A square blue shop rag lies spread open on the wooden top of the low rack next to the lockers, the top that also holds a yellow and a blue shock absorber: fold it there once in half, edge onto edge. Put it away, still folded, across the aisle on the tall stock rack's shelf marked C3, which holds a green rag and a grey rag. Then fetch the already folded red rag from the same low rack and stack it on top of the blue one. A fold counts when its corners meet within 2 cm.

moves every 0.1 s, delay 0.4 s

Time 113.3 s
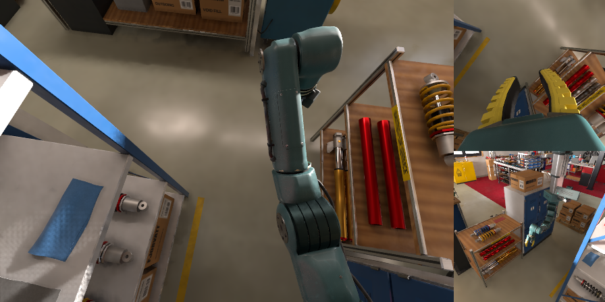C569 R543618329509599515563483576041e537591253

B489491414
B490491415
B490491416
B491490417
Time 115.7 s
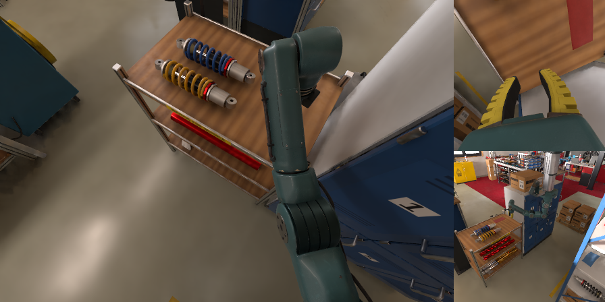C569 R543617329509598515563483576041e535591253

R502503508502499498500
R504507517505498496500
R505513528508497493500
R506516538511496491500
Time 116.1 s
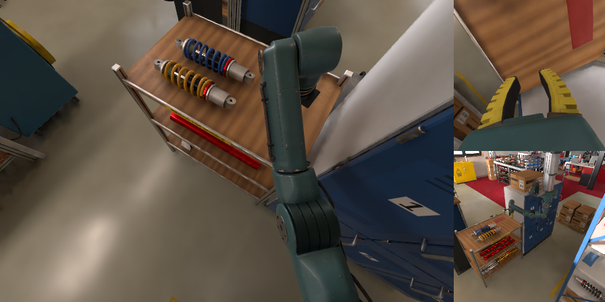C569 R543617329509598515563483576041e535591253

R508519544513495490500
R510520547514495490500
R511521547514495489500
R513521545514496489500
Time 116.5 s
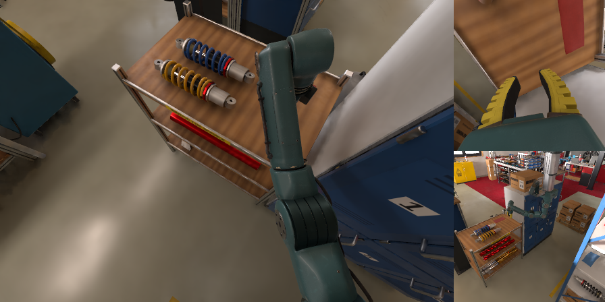C569 R545622341517595525557469576041e534592256

R517522544513498491500
R522521545513500493500
R523518541512501493500
R522516534510501494500
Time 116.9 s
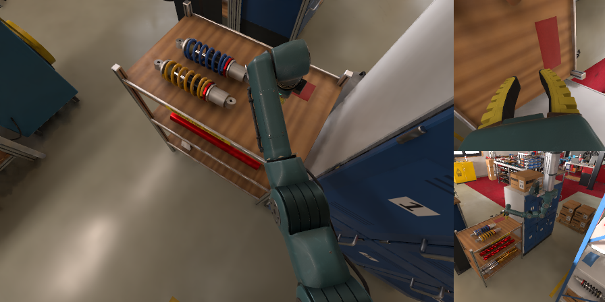C569 R549630358527587541547451573041e533594262

R517513525508501496500
R513509518506500497500
R507505509
hold
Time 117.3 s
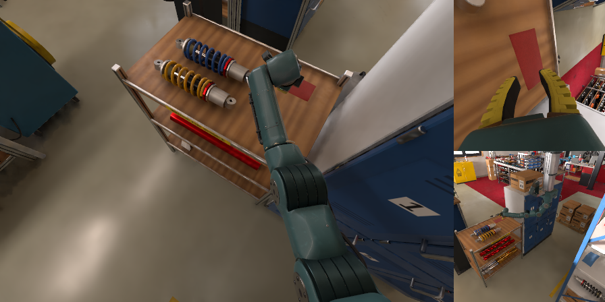C569 R558639376536576554541435564041e535591272

R500500500501500500500
hold
R500502500
R501507502
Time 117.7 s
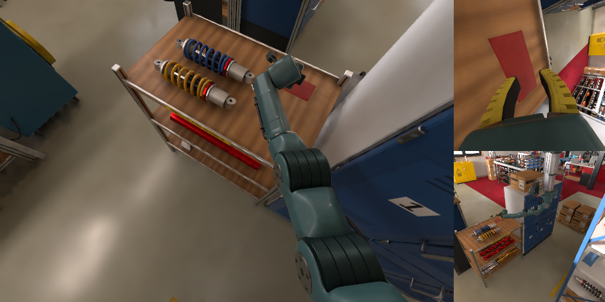C569 R562642382539571558539430559041e536590276

R503514503
R504518504
R504519505
R504517505501500500500
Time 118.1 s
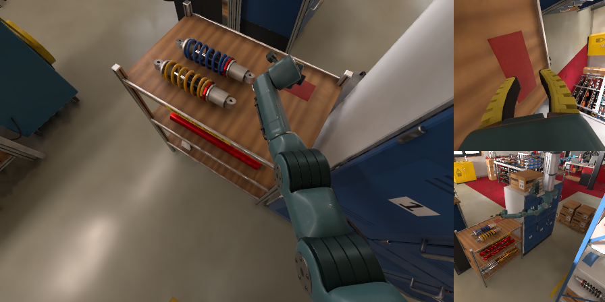C569 R562643382539571559539429559041e536590276

R503514504
R501509501500500500500
hold
hold
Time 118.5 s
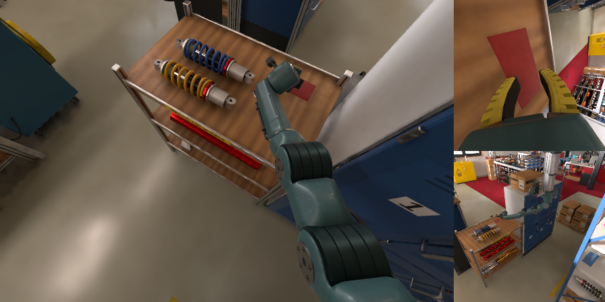C569 R564650384539571559539429559041e537587281

hold
hold
hold
R500502499
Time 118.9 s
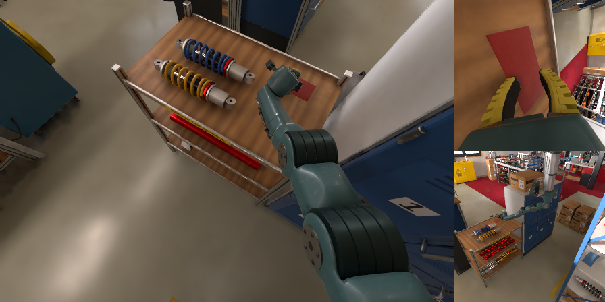C569 R564653385539570559539429558041e537584283

hold
R499503499
hold
hold
hold
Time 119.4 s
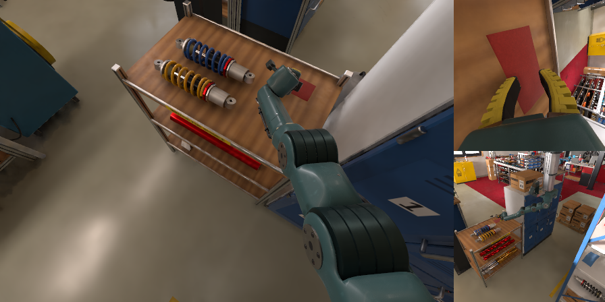C569 R564653385539570559539429558040e537584283

R500502499
hold
hold
R500502498
R499503497499500500500
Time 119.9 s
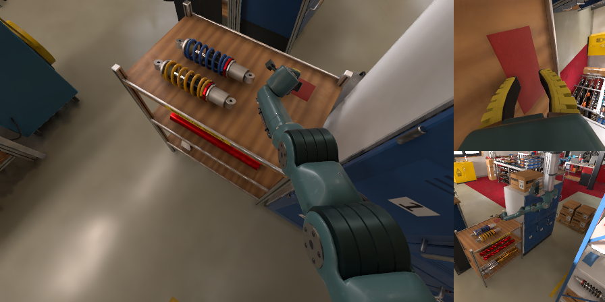C569 R564653385539570559539429559040e537583283

R497503494498500501500
R495503489496500503500
R493504484494500504500
R490504481492500505500
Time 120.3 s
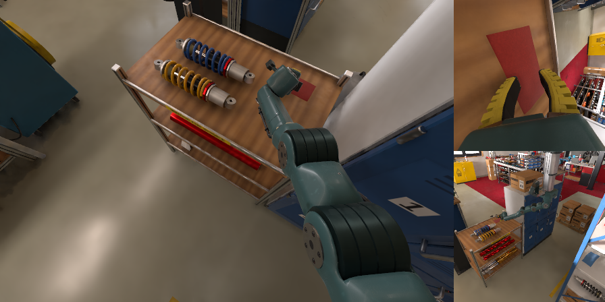C569 R564653385539571559539429559040e537583283

R488505477490500506500
R487505473488500507500
R486505471487499508500
R484505470486499509500
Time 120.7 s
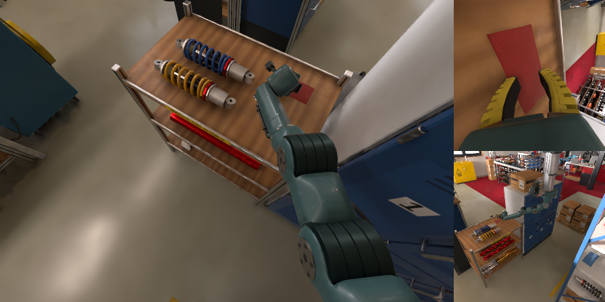C569 R561654380535577553543436564040e536584279

R483505469486500509500
R483505470486500509500
R484505470486499509500
R485504472487499508500
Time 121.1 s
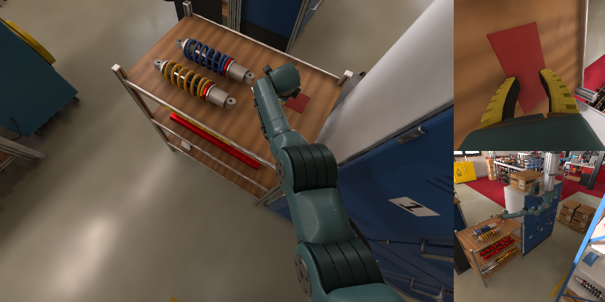C569 R554655367524590537549456575040e535584274

R487504474488500507500
R488504478490500506500
R491503483492500505500
R493503487494499504500
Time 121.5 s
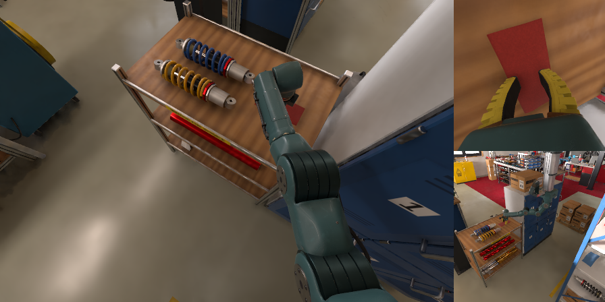C569 R549656356514596522552474581040e535583271

R496502492
R498502495498500501500
hold
hold
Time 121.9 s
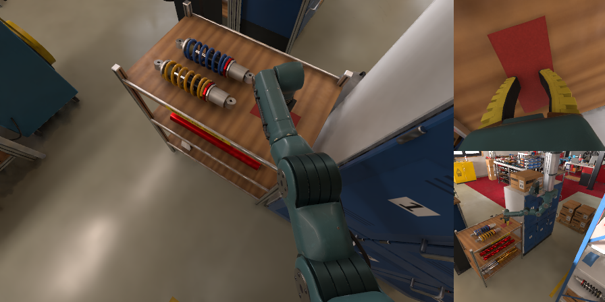C569 R545657349507599511553487584040e535583270

hold
R500496499
R500492499499500501520
R498491500496499503500
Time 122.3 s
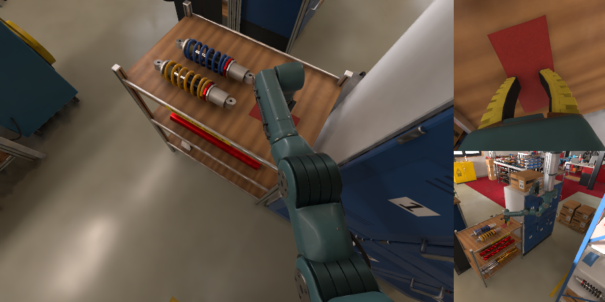C569 R544657348506599509553489584040e535582270

R497494500493499505523
R497499499494499504500
R498504498496499503500
R498508498
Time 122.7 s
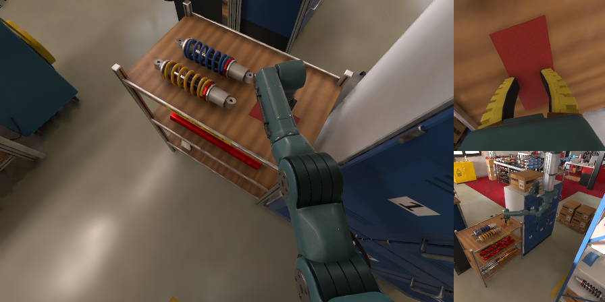C569 R544655348504600507553492584056e536581271

R499508501
R499506500
R500502501
hold
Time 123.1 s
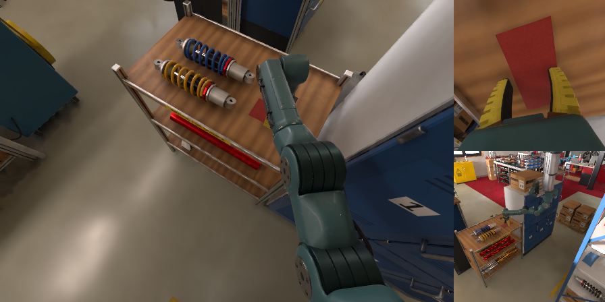C569 R543656347500600500552500585068e536579275

hold
hold
hold
R501502501
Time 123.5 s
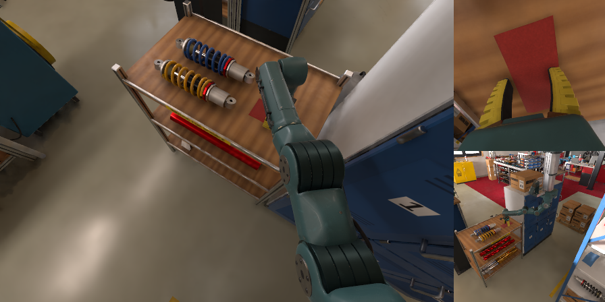C569 R543658347500600500552500585068e536580276

R501503502
R501504501
hold
hold
R500504499
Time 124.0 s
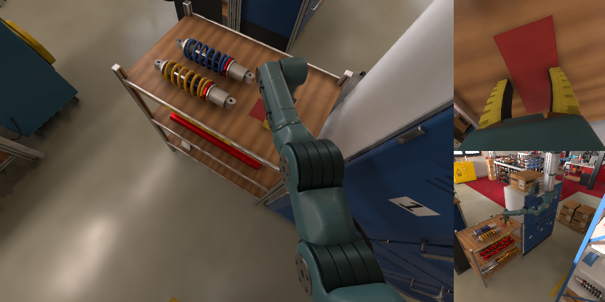C569 R543658348500600501552500585068e536580276

hold
R500504498
hold
hold
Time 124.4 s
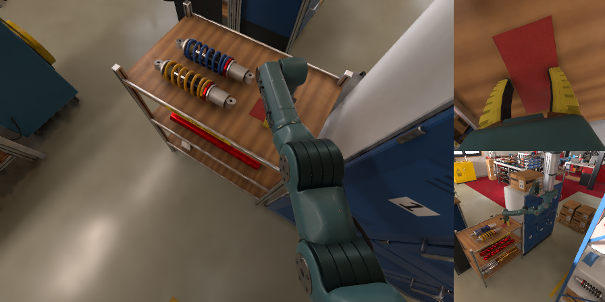C569 R543658348500600501552499585067e536580276

R501504498499500501493
R502504499499500501486
R501504499
R500505498498500500490
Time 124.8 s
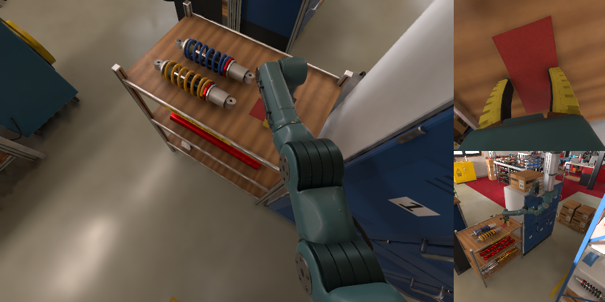C569 R543658349500600501552499585067e536580276

R500505498
R500506498498500501490
R500506498
R500506497498500501490
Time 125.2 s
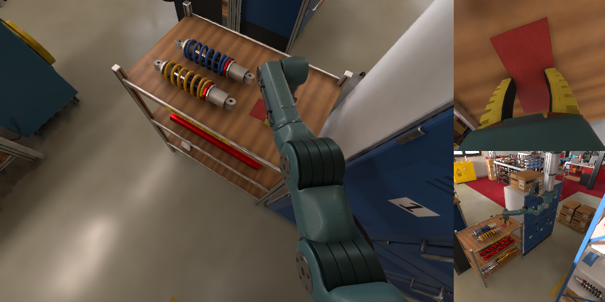C569 R544658350500600502552498585050e536580277

R501505497
R501505497499500500492
hold
R500505497499500500490
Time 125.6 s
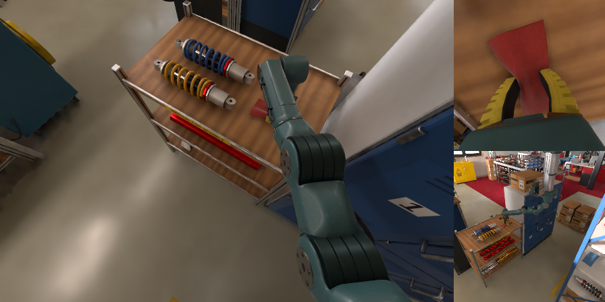C568 R544658350500600501552499585035e537579278

R500505498499500501490
R501505499499500501490
R501505499
R500506499499500500492
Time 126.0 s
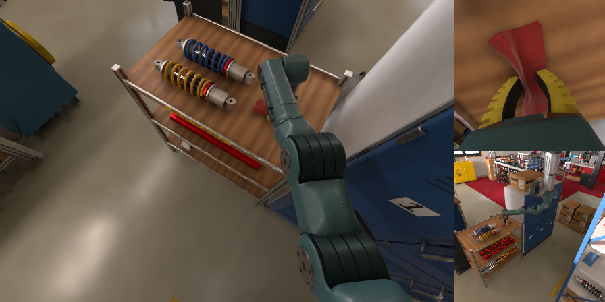C569 R545658351500600501552499585023e537579279

R501505498
R501505497499500500494
R500505497
hold
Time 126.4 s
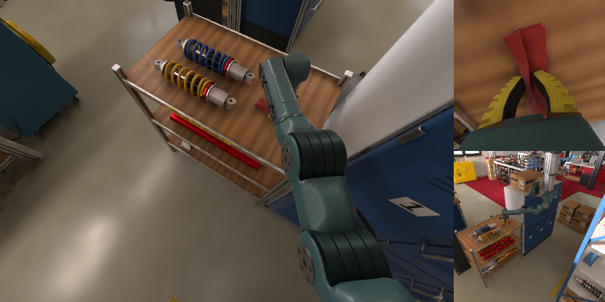C569 R545658352499600501552499585014e537578280

hold
hold
R500506496
hold
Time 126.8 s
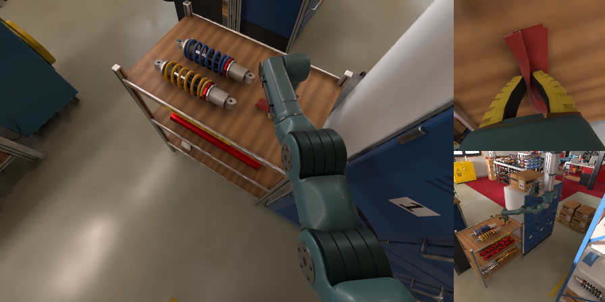C569 R545658352499600501552500585012e537578280

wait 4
R500497497e500504497
R500488497e500506495
R499481498e500507492
R498476499e500508492
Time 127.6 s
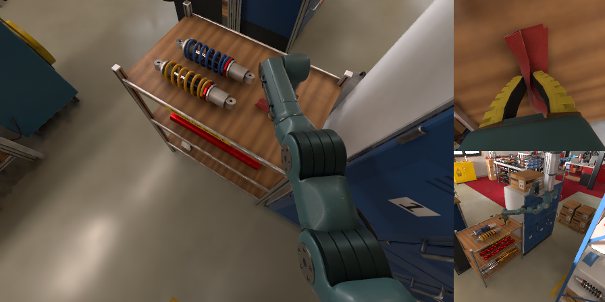C569 R545658351500600501552499585012e537578280

R497474496
R497473493
R494469489
R490467485499501500500
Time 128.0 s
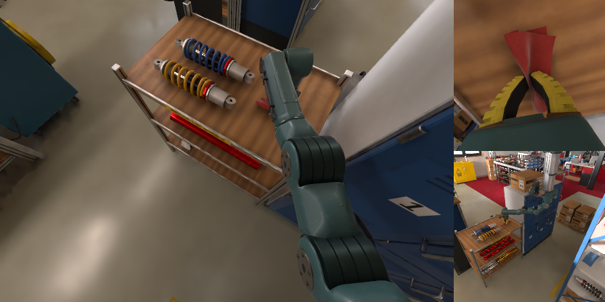C569 R545650351499600501552500585006e537581277

R487465482
R487465482
R488466482
R490469484498501499500
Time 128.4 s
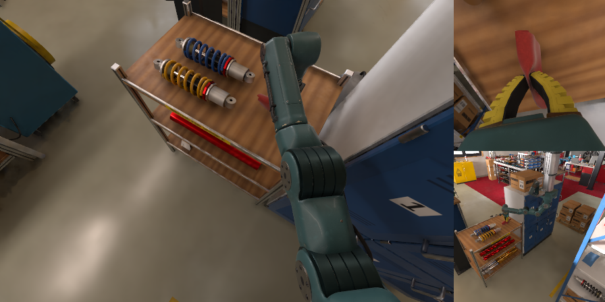C569 R542637346499600501553500585006e536581271

R491476486
R493483490
R497492494
hold
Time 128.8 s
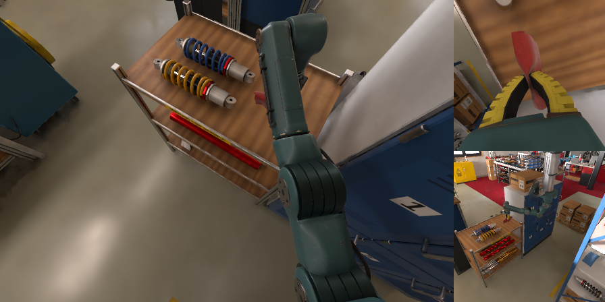C569 R537622339500600500553500585006e534579265

hold
R500500500
hold
hold
